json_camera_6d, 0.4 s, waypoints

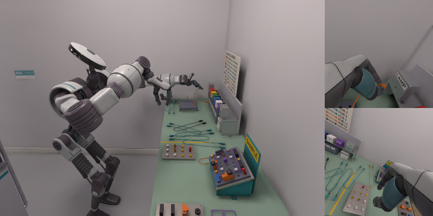R 5 -32 1141, 4 92 40, 96 7 -25, 13, tips 22 35 153, 23 81 155, 8 54 93. L 399 -212 1998, 81 55 20, -4 40 -92, 0, tips 24 -43 153, 24 -71 155, 9 -55 79. Base. Camera 786, -4 -92 -40
{"right": {"position": [0.005, -0.032, 1.141], "rotation": [0.262, -0.392, 0.882, 0.964, 0.072, -0.254], "gripper": 0.013, "thumb": [0.022, 0.035, 0.153], "index": [0.023, 0.081, 0.155], "middle": [0.008, 0.054, 0.093]}, "left": {"position": [0.399, -0.212, 1.998], "rotation": [0.588, -0.732, -0.345, -0.042, 0.398, -0.916], "gripper": 0.000, "thumb": [0.024, -0.043, 0.153], "index": [0.024, -0.071, 0.155], "middle": [0.009, -0.055, 0.079]}, "base": [0.000, 0.000, 0.000]}

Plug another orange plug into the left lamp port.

{"right": {"position": [0.006, -0.032, 1.141], "rotation": [0.262, -0.393, 0.882, 0.964, 0.072, -0.254], "gripper": 0.013, "thumb": [0.022, 0.034, 0.153], "index": [0.023, 0.081, 0.155], "middle": [0.008, 0.054, 0.093]}, "left": {"position": [0.425, -0.211, 1.990], "rotation": [0.590, -0.742, -0.318, 0.002, 0.395, -0.919], "gripper": 0.000, "thumb": [0.025, -0.050, 0.151], "index": [0.025, -0.063, 0.153], "middle": [0.009, -0.055, 0.079]}, "base": [0.000, 0.000, 0.000]}
